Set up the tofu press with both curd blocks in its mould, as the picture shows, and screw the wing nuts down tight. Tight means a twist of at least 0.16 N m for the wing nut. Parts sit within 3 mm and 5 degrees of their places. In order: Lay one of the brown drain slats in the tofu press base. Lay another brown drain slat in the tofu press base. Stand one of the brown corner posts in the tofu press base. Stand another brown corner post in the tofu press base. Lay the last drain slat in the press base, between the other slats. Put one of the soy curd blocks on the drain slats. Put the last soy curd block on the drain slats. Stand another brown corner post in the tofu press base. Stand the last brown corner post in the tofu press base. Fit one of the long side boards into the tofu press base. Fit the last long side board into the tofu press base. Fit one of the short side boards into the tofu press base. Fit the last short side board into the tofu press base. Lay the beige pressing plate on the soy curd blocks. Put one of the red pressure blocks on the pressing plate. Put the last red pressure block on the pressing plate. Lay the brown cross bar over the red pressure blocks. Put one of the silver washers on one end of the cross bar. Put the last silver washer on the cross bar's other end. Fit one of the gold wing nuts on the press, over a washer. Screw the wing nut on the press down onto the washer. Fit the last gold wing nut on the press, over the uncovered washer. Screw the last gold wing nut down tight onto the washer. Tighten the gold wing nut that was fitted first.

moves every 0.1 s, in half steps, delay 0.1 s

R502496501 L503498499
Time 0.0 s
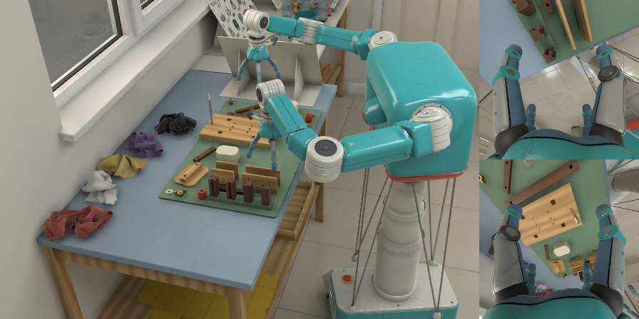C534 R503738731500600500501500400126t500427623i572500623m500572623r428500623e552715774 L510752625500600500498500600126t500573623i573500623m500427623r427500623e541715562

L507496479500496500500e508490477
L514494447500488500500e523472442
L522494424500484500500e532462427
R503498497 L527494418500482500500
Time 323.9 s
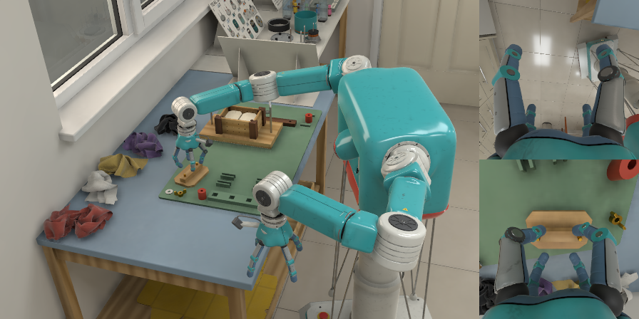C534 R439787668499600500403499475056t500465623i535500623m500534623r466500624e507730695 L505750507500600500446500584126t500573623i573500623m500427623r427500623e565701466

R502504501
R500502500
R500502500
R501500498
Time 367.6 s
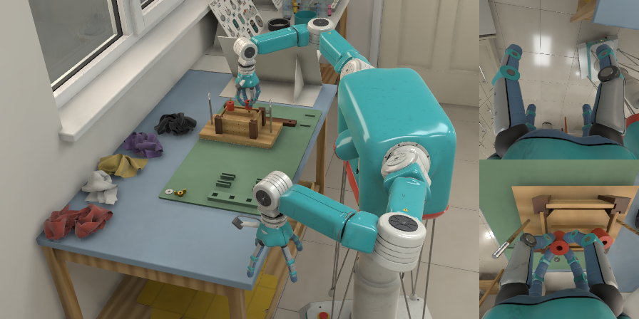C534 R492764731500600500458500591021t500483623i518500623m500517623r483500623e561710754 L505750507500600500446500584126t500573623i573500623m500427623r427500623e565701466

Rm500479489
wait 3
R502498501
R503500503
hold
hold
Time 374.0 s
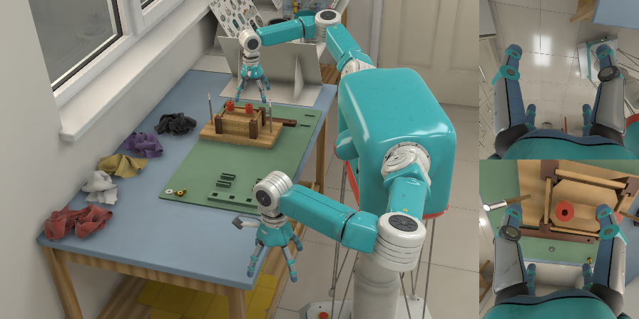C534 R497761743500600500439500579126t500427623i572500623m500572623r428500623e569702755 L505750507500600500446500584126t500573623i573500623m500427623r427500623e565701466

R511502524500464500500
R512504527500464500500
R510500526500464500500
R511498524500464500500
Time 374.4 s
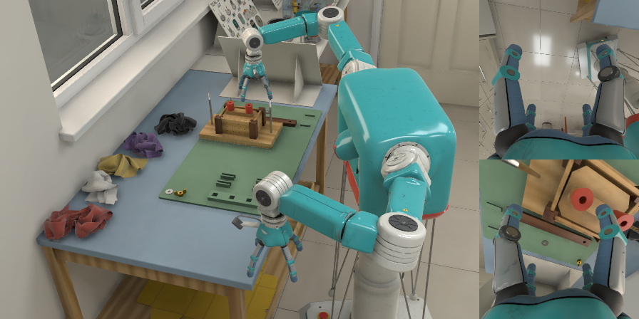C534 R499762749500600500420500560126t500427623i572500623m500572623r428500623e571700755 L505750507500600500446500584126t500573623i573500623m500427623r427500623e565701466

R510498526500464500500
R510500526500464500500
R510502526500464500500
R511504524502464501500
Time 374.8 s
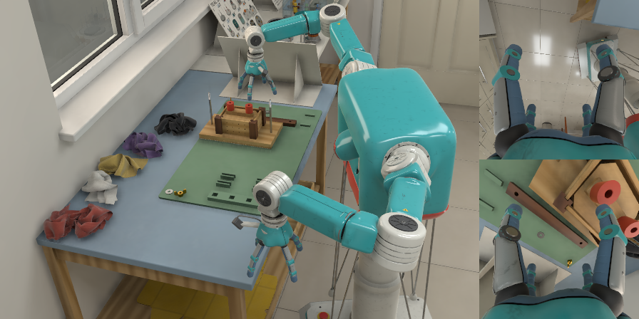C534 R501763754500600500406501535126t500427623i572500623m500572623r428500623e573698755 L505750507500600500446500584126t500573623i573500623m500427623r427500623e565701466

R512508523502466501500
R511510520500468500500
R507506514500480500500
hold
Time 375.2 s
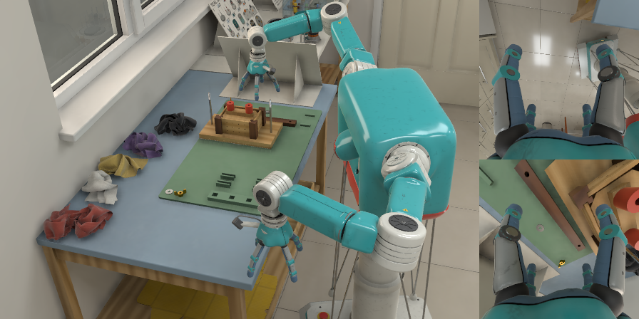C534 R503765759500600500401500514126t500427623i572500623m500572623r428500623e574696755 L505750507500600500446500584126t500573623i573500623m500427623r427500623e565701466

hold
R501496498500500500500
R500498500500498500500
R502506505500484500500
R504512511500472500500
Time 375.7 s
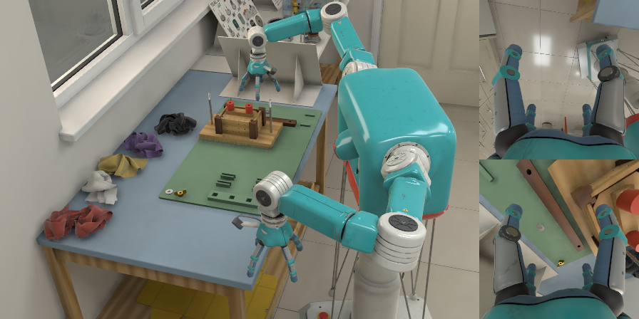C534 R503766759500600501401500512126t500427623i572500623m500572623r428500623e574697755 L505750507500600500446500584126t500573623i573500623m500427623r427500623e565701466

R506518511500466500500
R506522511500464500500
R505522509500464500500
R505522509500464500500
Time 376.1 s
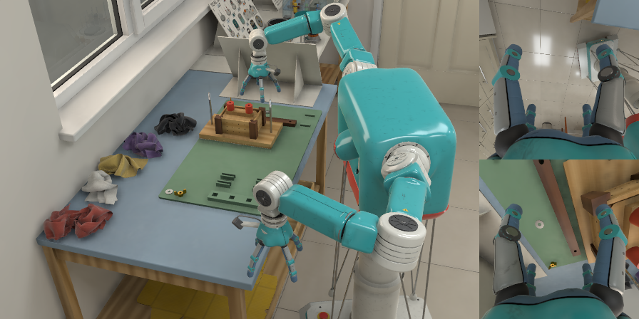C534 R504771761500600501401500486126t500427623i572500623m500572623r428500623e574698755 L505750507500600500446500584126t500573623i573500623m500427623r427500623e565701466

R505524509500464500500
R503526508500466500500
R506524507500476500500
R506522507500486500500
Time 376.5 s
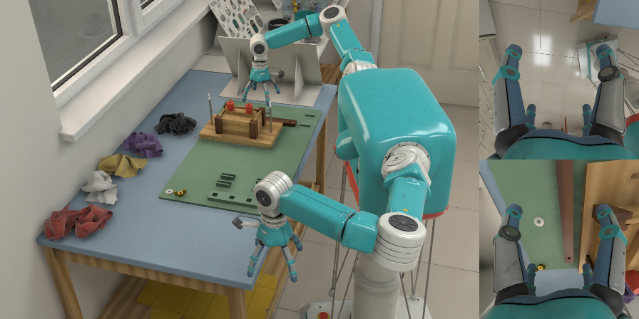C534 R505777763500600500408500461126t500427623i572500623m500572623r428500623e573701756 L505750507500600500446500584126t500573623i573500623m500427623r427500623e565701466

R503522508
R501524507
R502522505
R502518501
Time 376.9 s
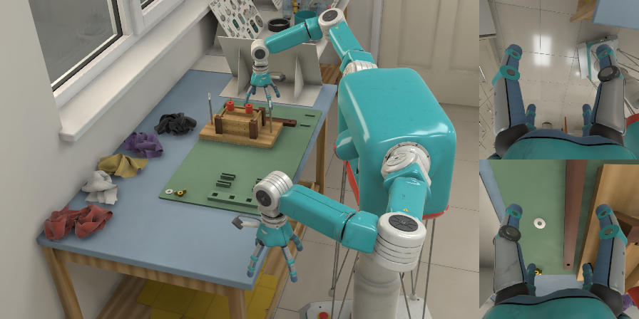C534 R505782764500600500410500457126t500427623i572500623m500572623r428500623e573704756 L505750507500600500446500584126t500573623i573500623m500427623r427500623e565701466

R502512501
R502508501
R500510500
R500512500
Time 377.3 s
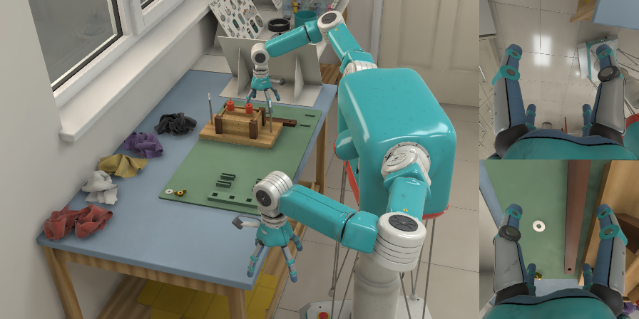C534 R506786765500600500410500457126t500427623i572500623m500572623r428500623e572706757 L505750507500600500446500584126t500573623i573500623m500427623r427500623e565701466

R500512500
R501508498
R501506498
R500504500
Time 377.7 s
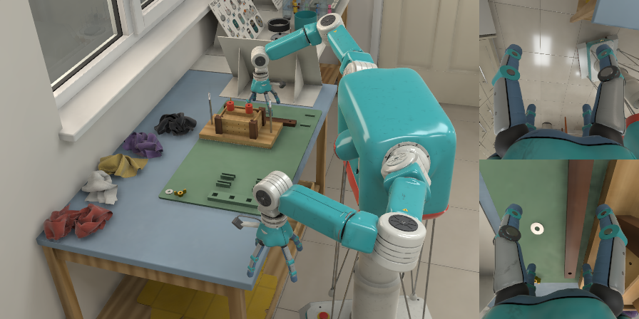C534 R505789764500600500410500457126t500427623i572500623m500572623r428500623e572708757 L505750507500600500446500584126t500573623i573500623m500427623r427500623e565701466

R502502501
R502500501
R503500499
hold
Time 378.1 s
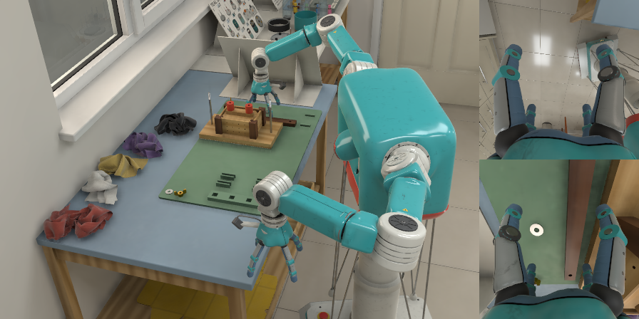C534 R505790765500600500410500457126t500427623i572500623m500572623r428500623e572709757 L505750507500600500446500584126t500573623i573500623m500427623r427500623e565701466

hold
R500496500
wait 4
R501500498
hold
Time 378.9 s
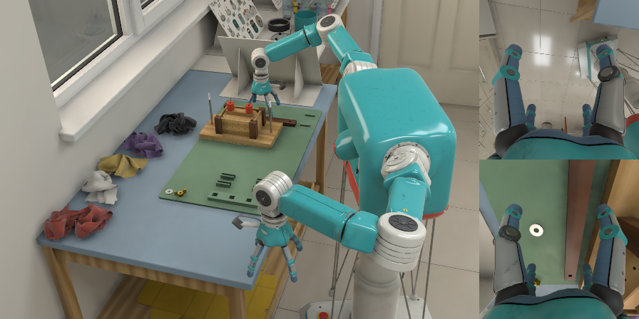C534 R505790764500600500410500457126t500427623i572500623m500572623r428500623e572709757 L505750507500600500446500584126t500573623i573500623m500427623r427500623e565701466

R502502501
R502504501
R503506499
R501506498
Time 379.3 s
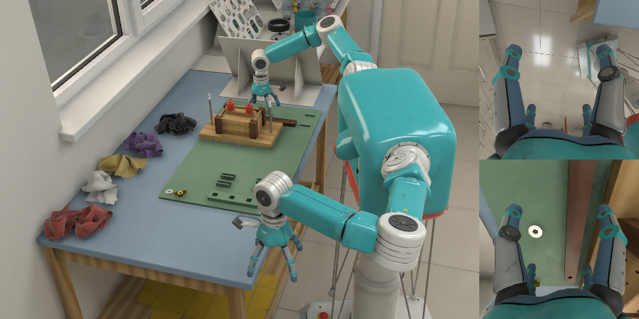C534 R506792764500600500410500457126t500427623i572500623m500572623r428500623e572710757 L505750507500600500446500584126t500573623i573500623m500427623r427500623e565701466

R500506500
R499504502e496498498
R500504500
R500504500
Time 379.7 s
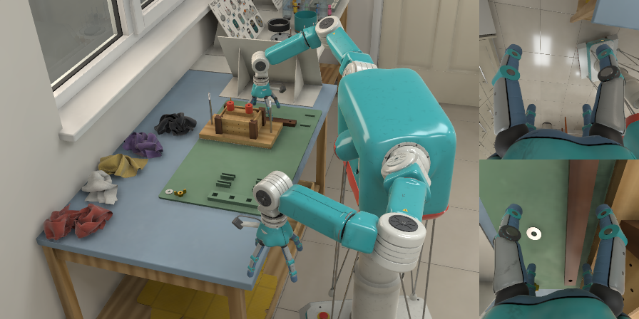C534 R505794764500600500410500457126t500427623i572500623m500572623r428500623e571710757 L505750507500600500446500584126t500573623i573500623m500427623r427500623e565701467

R503506499
R504506502
R502506501
R502506501
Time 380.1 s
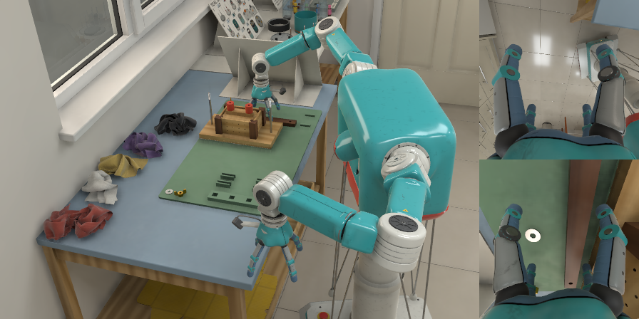C534 R505795764500600500410500457126t500427623i572500623m500572623r428500623e571711757 L505750507500600500446500584126t500573623i573500623m500427623r427500623e565701467

R502506501
hold
R501498498
hold
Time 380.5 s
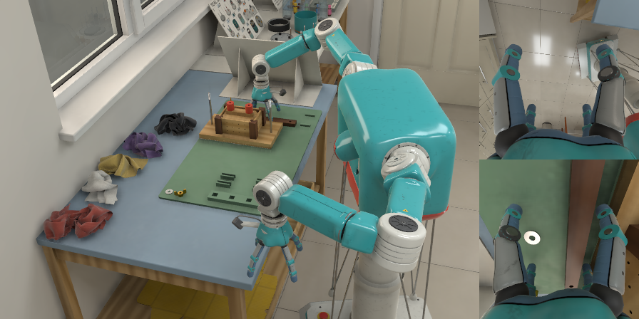C534 R506797764500600500410500457126t500427623i572500623m500572623r428500623e571712757 L505750507500600500446500584126t500573623i573500623m500427623r427500623e565701467

R500496500
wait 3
R502500501
R503502503
R504500506
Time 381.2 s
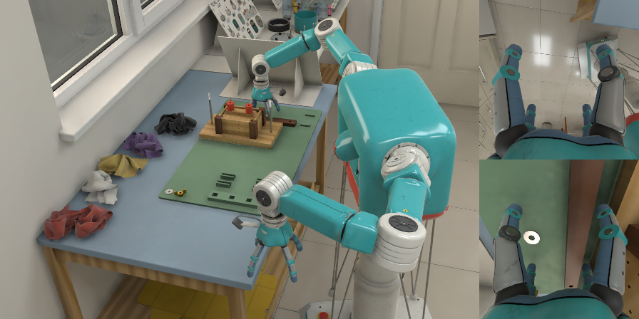C534 R506797764500600500410500457126t500427623i572500623m500572623r428500623e570712757 L505750507500600500446500584126t500573623i573500623m500427623r427500623e565701467

R503496508
R504494511
R504496511
R505498509
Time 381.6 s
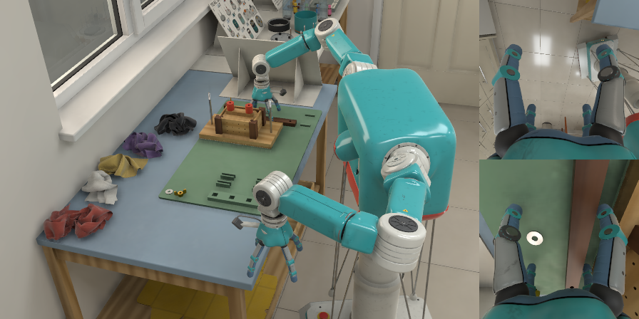C534 R506797766500600500410500457126t500427623i573500623m500573623r428500623e571712757 L505750507500600500446500584126t500573623i573500623m500427623r427500623e565701467

R505498509
R506496511
R504496511
R501496507
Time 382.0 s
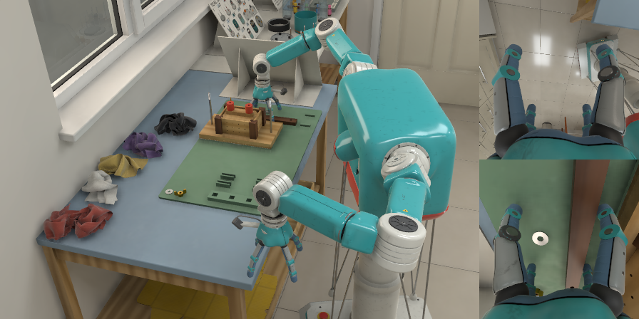C534 R507797768500600500410500457126t500427623i573500623m500573623r428500623e571712757 L505750507500600500446500584126t500573623i573500623m500427623r427500623e565701467

hold
hold
hold
R500498491t500508500i491500500m500491500r509500500
